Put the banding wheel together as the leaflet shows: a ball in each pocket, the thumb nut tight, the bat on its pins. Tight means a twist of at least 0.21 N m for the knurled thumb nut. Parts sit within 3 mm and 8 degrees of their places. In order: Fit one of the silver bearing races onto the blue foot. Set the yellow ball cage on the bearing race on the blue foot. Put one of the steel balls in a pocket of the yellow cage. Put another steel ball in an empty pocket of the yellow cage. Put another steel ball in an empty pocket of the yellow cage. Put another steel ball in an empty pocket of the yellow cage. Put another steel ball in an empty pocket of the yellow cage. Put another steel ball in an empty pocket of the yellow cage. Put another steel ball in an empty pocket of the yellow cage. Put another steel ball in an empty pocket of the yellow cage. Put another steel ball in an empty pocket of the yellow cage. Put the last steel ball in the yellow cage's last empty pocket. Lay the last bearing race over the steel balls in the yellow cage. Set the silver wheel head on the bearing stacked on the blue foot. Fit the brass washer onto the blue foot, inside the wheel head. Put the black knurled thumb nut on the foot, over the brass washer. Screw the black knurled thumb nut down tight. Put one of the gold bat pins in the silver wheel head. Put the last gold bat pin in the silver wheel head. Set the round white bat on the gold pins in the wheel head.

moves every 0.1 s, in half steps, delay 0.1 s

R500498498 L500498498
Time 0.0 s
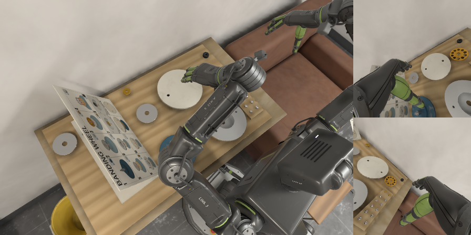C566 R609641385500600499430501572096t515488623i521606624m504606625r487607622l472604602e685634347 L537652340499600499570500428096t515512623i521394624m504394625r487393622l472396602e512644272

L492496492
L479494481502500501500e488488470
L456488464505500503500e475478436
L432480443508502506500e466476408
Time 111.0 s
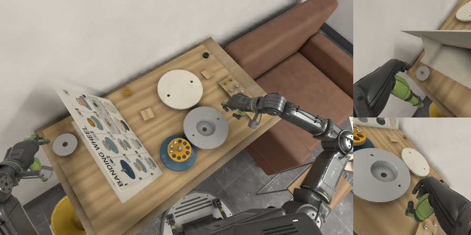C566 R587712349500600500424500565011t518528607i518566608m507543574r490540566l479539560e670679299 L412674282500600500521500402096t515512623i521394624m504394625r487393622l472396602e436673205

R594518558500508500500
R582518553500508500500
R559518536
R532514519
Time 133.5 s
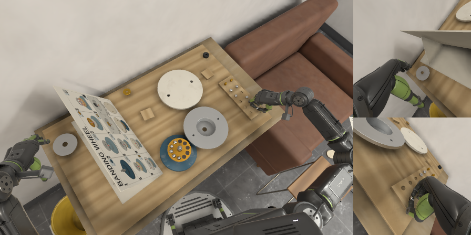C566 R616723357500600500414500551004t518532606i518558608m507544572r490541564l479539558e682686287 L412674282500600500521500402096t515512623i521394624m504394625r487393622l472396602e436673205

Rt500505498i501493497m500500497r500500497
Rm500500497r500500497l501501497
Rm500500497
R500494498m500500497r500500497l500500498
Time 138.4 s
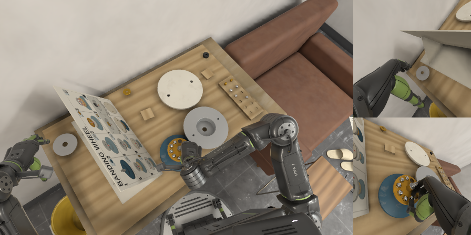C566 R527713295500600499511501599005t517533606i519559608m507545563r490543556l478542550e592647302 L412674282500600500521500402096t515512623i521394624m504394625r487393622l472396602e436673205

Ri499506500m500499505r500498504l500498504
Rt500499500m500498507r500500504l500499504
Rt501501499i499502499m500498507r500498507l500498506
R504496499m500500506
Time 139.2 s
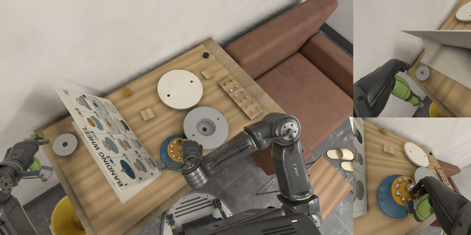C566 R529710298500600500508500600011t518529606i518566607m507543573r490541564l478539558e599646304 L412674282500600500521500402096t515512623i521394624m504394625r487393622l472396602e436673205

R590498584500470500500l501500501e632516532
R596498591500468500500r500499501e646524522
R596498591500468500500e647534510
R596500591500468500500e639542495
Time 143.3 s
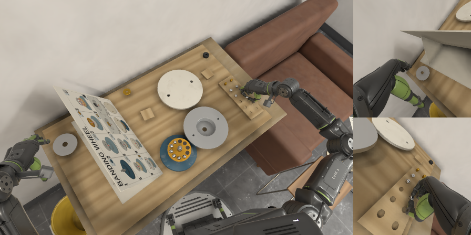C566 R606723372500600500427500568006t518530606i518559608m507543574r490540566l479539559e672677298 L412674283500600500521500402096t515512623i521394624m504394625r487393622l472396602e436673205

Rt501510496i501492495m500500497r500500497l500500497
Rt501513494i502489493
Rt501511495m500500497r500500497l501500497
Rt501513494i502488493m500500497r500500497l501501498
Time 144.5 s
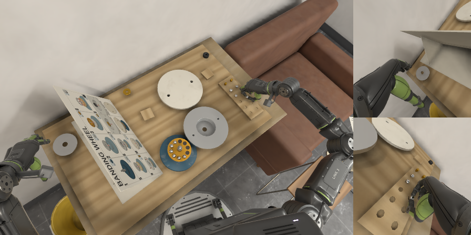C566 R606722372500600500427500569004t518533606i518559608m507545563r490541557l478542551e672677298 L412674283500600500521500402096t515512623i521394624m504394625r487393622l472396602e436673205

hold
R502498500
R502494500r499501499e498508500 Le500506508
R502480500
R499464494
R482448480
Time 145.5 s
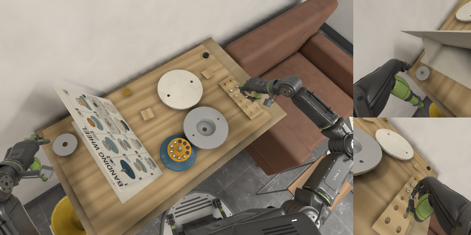C566 R596711363500600500429500571004t518533606i518559608m507545563r490542556l478542551e671673298 L412674283500600500521500402096t515512623i521394624m504394625r487393622l472396602e436673205

R425496424500510500500t501508496i502491496e482478509
R425496426498508500500t501509495i502490494e475478515
R425496424499508502500t501511494i502489493e466476519
R425496424500508502500t501512494i502488493e458472521
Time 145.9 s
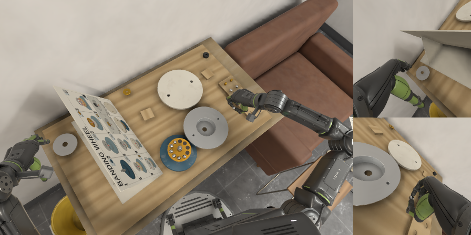C566 R579710346500600500434500575004t518533606i518558608m507545563r490543556l478542551e665668300 L412674282500600500521500402096t515512623i521394624m504394625r487393622l472396602e436673205

R423496425500508500500t501513493i503487492
R423494425498510500500
R425494424499510502500
R425496424499508502500e421462520
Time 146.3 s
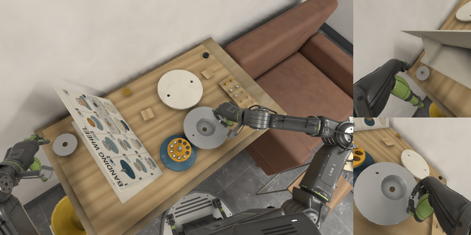C566 R562710330500600500440500580003t518533607i518558608m507545563r490543556l478542551e652661306 L412674282500600500521500402096t515512623i521394624m504394625r487393622l472396602e436673205

R425496424498508500500e411458517
R427494424500508500500e404462512
R425494424500508500500e398464506
R427496426500510500500e394466498
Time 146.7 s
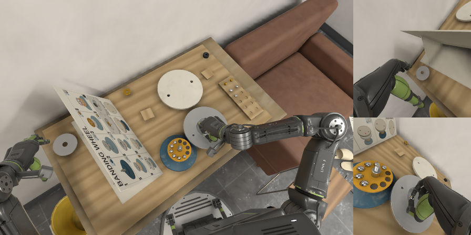C566 R545709313500600500445500583003t518533607i518558608m507545563r490543556l478542551e631652309 L412674282500600500521500402096t515512623i521394624m504394625r487393622l472396602e436673205

R433496431499508502500e399472491
R449498447499506502500
R471504466
R488504485t501511494i502489493
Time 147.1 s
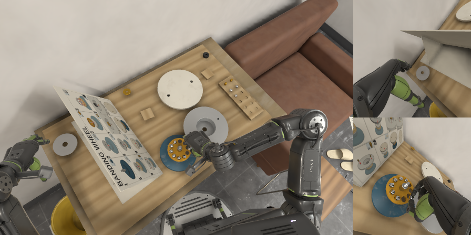C566 R531709300500600500450500586003t518533606i518558608m507545563r490543556l478542551e614648307 L412674282500600500521500402096t515512623i521394624m504394625r487393622l472396602e436673205

Rt500507496i501493496m500501499r500501499
Rt500505497i501494497
hold
hold
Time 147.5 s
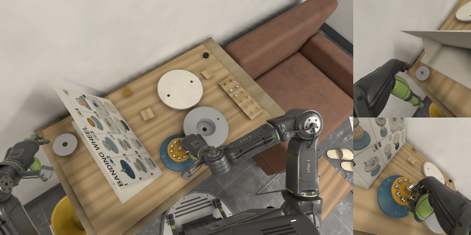C566 R530710299500600499450500586004t518533606i518558608m507546562r490544556l478542551e613648307 L412674283500600500521500402096t515512623i521394624m504394625r487393622l472396602e436673205

R504504499
R504510499
R504512499
R504512499t500504498i501495498
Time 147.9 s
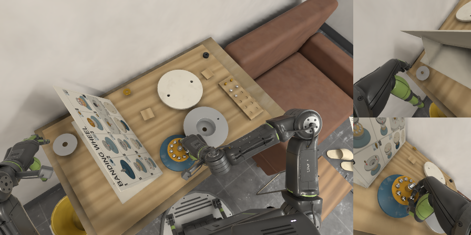C566 R530712299500600499450501586004t518533606i518558608m507546562r490544556l478542551e613649308 L412674282500600500521500402096t515512623i521394624m504394625r487393622l472396602e436673205

R504506499t500501499i500498499
Rt500499500i500501500
Rt500496501i500504500
Rt500494501i499506500
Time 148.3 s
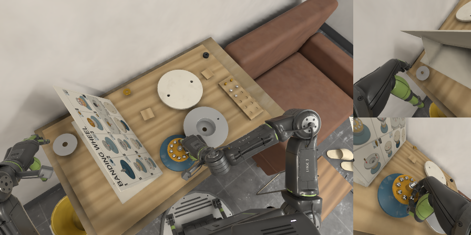C566 R530713300500600499450500586006t518532607i518560608m507546562r490544555l478542551e613650308 L412674282500600500521500402096t515512623i521394624m504394625r487393622l472396602e436673205

Rt500497500i499506500m500499502r500499502l500499502
Rm500499506r500499504l500498504
Rr500498507l500499503
R504496501m499500506r500499503l500499505
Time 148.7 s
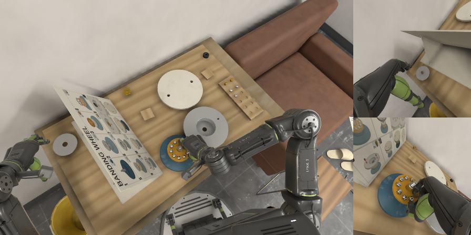C566 R530713300500600499450500586011t518529607i517566608m507544567r490542560l478540554e613650308 L412674282500600500521500402096t515512623i521394624m504394625r487393622l472396602e436673205

R507486504m499500505r500497504
R514476515502496500500m500499505r500498504l501499504
R535480549502486500500m500500502
R558492582500476500500m500500502
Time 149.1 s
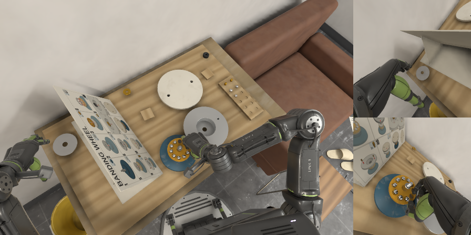C566 R534709305500600500445500584011t518529607i517566608m506544573r490540565l479539559e621651309 L412674282500600500521500402096t515512623i521394624m504394625r487393622l472396602e436673205

R574500603500470500500r500501501l500500501e620546508
R580500609500466500500e617548497
R579498608500466500500
R580498609502464500500t500499500
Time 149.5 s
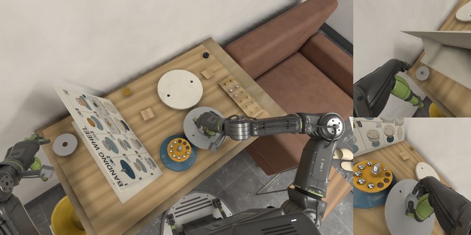C566 R551710328500600499427501568011t518529607i517566608m506544574r490540566l479539560e646662309 L412674283500600500521500402096t515512623i521394624m504394625r487393622l472396602e436673205

R578498610502464500500
R580500611502466500500
R580500609502466500500
R579500608502464500500
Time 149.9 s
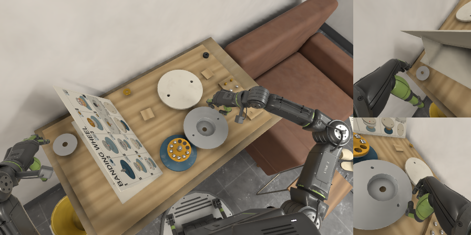C566 R568710353500600499412500547012t518528607i517566608m506544574r490540566l479539560e655672308 L412674283500600500521500402096t515512623i521394624m504394625r487393622l472396602e436673205

R576500602502466500500e485522512
R573502599502468500500e466512519
R561510585502472500500
R549522568502478500500
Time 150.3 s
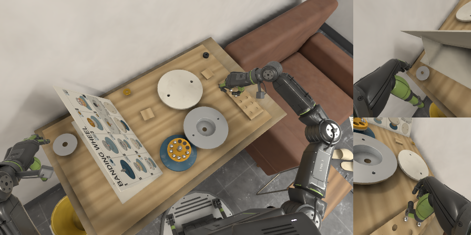C566 R583711374499600499403499524012t518528607i517566608m506544574r490540566l479539560e649676311 L412674283500600500521500402096t515512623i521394624m504394625r487393622l472396602e436673205

R531532540501488498500
R514534513
R504522501
hold
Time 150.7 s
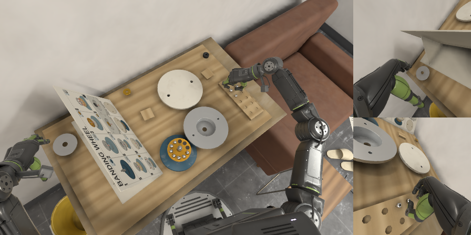C566 R587718379500600500402500519012t518528607i517566608m506544574r490540566l479539560e645680313 L412674282500600500521500402096t515512623i521394624m504394625r487393622l472396602e436673205

R502500500
hold
hold
hold
R502510501
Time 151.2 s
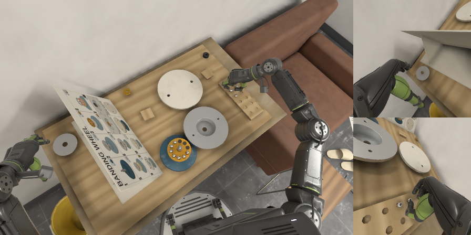C566 R587718380500600500402500519012t518528607i517566608m506544574r490540566l479539560e645680313 L412674282500600500521500402096t515512623i521394624m504394625r487393622l472396602e436673205

R503522505
R503524503
R502516501
R502508500
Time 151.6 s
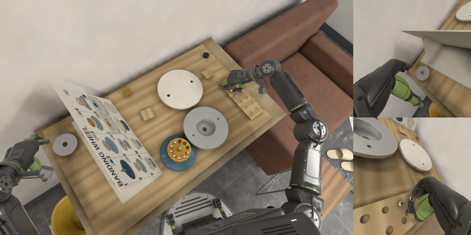C566 R587723381500600500402500519012t518528607i517566608m506544574r490540566l479539560e645682314 L412674283500600500521500402096t515512623i521394624m504394625r487393622l472396602e436673205

hold
hold
Rt500505500i501495500
hold
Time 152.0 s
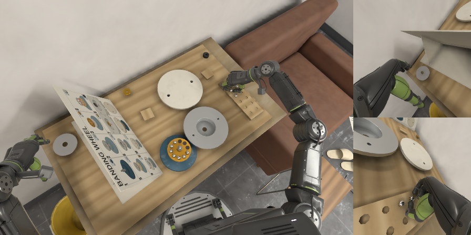C566 R587723381500600500402500519011t518529607i518565608m506544574r490540566l479539560e645683314 L412674282500600500521500402096t515512623i521394624m504394625r487393622l472396602e436673205

Ri501495500
Rt500498500i500495500
Ri500495500
Ri500495500
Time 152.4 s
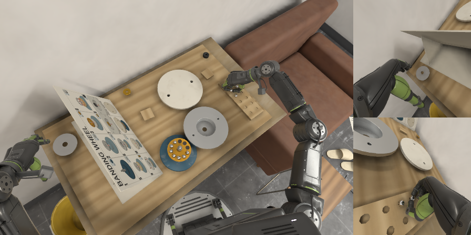C566 R587723380500600500402500519007t517529607i518558608m506544574r490540566l479539560e645683314 L412674282500600500521500402096t515512623i521394624m504394625r487393622l472396602e436673205

Rt500503499i500498499
Rt501509496i501494496m500500498r500500498l500500498
Rt501513494i502490493m500500497r500500497l501500497
Ri502489493m500500497r500500497
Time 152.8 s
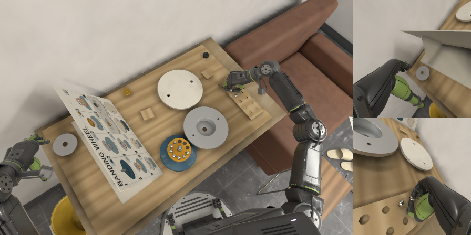C566 R587723380500600500402500519004t518532606i518558608m506544571r490540563l479539557e645683314 L412674282500600500521500402096t515512623i521394624m504394625r487393622l472396602e436673205

Rt501513494i503486492m500500497r500500497l501501497
Rm500500497r500500497
Rm500500497l500500498
R502498500m500500497r500500497l500500498
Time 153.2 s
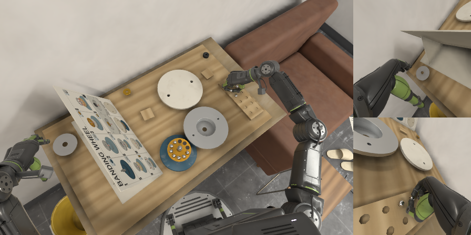C566 R587723380500600500402500519003t518533607i518558608m506544568r490540560l479540555e645683314 L412674282500600500521500402096t515512623i521394624m504394625r487393622l472396602e436673205

R502494500
R501482498m500500497r500501497l500501498
R501466496
R493448487500502502500m500500497l500501498
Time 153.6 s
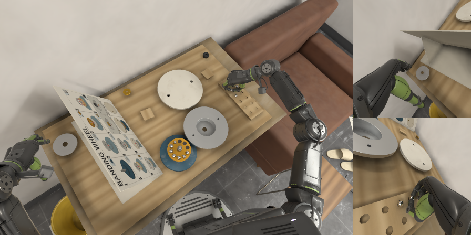C566 R587719380500600500402500519003t518533606i518558608m506544565r490541557l479541552e645681314 L412674283500600500521500402096t515512623i521394624m504394625r487393622l472396602e436673205

R479440474500504500500m500501498r499501499e505468495
R461456452500506500500e520472489
R444482434500510500500e528482487
R436496428500512500500r500502499
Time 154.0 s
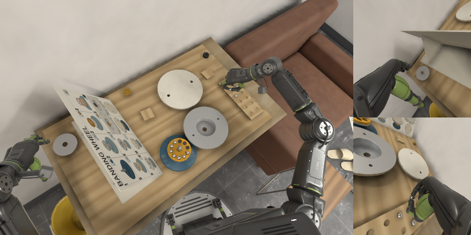C566 R578711371501600500403501524003t518533606i518558609m506545563r490542556l478541551e649676311 L412674282500600500521500402096t515512623i521394624m504394625r487393622l472396602e436673205

R433494426500512502500
R435494426500512502500
R435496426498512500500
R433496426498512500500e484478502
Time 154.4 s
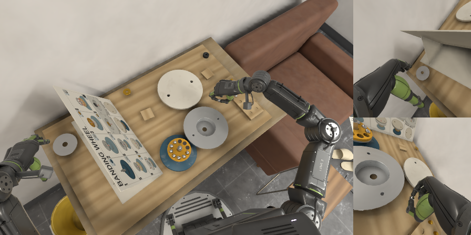C566 R563711355501600500406501533003t518533606i518558609m506545563r490543556l478541551e650673311 L412674282500600500521500402096t515512623i521394624m504394625r487393622l472396602e436673205

R434494428500512502500e480470501
R435494426500512502500
R435494426499512502500
R435494426499512502500
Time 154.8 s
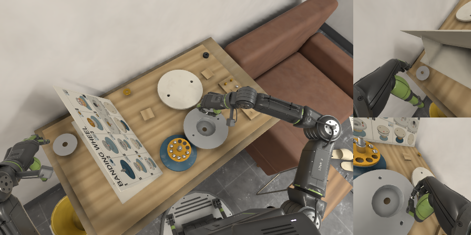C566 R548710339500600500409500541003t518533607i518558609m506545563r490543556l478541551e644667311 L412674282500600500521500402096t515512623i521394624m504394625r487393622l472396602e436673205

R435496426500512500500e447464503
R435494424500512500500e438462501
R435494426498512500500e434466501
R438496429498510500500e431468497
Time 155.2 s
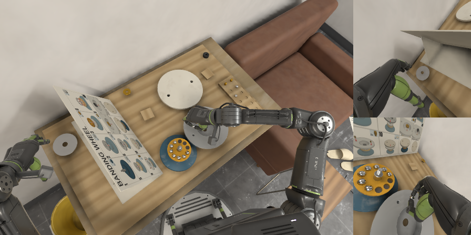C566 R531709321500600499414501550003t518533607i518558609m506545563r490543556l478541551e631659312 L412674282500600500521500402096t515512623i521394624m504394625r487393622l472396602e436673205

R444496434500510502500
R458498451500508502500
R476502469
R490502486
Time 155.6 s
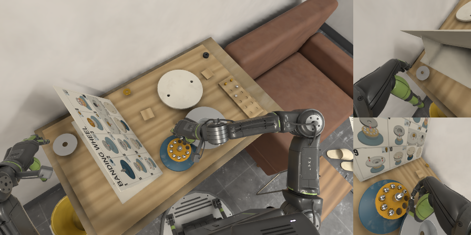C566 R522710311500600500416500554003t518533607i518558609m506545563r490543556l478541551e620655311 L412674282500600500521500402096t515512623i521394624m504394625r487393622l472396602e436673206

hold
hold
R504498499
hold
hold
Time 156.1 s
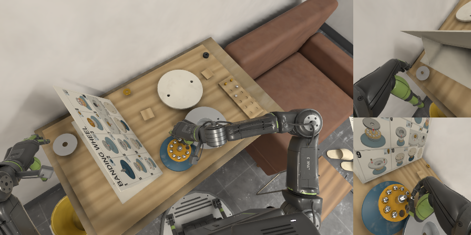C566 R522710311500600500416500554003t518533607i518558609m506545563r490543556l478541551e619655311 L412674282500600500521500402096t515512623i521394624m504394625r487393622l472396602e436673206

Rt500511494l500501500
hold
hold
R504498501
hold
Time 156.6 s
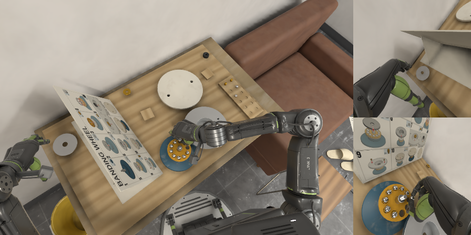C566 R522710311500600500416500554003t518533607i518558609m506545563r490543556l478542551e619655311 L412674282500600500521500402096t515512623i521394624m504394625r487393622l472396602e436673206

hold
hold
R501504498
R501510498
R501512498
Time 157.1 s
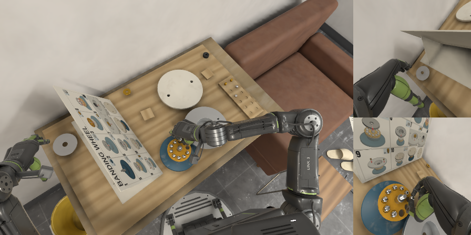C566 R522711311500600500416500554003t518533607i518558609m506545563r490543556l478542551e619656311 L412674282500600500521500402096t515512623i521394624m504394625r487393622l472396602e436673206

R501510498t500509496i503489493
Rt500503499i501496498
Rt500499500i498501500
Rt501494501i497508501m500500501r500500501
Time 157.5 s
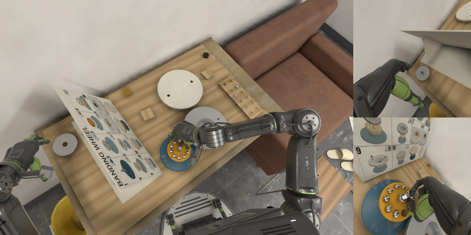C566 R522713311500600500416500554002t517534606i519557608m506545563r490544556l478542551e619656312 L412674282500600500521500402096t515512623i521394624m504394625r487393622l472396602e436673206

Rt500493500i498510500m500499503r500499502l500499501
Rm500499506r500499503l501498505
Rt499499500i499503500m500499507r500499505l501497505
Rt500501500m500500506r500498506l500499505
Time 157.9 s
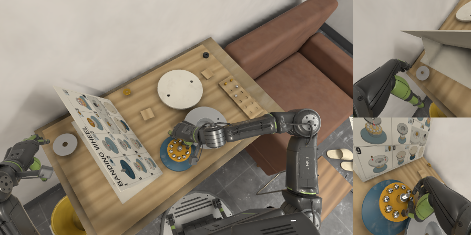C566 R522713311500600500416500554013t518527606i517566608m506544567r490543558l479540554e619656312 L412674282500600500521500402096t515512623i521394624m504394625r487393622l472396602e436673206

R504496501i500499500m500500505r500498505
R507486504500502500500l500500502
R516476512500504500500r500500502
R543484540500512500500m500500501r500500502l501500501
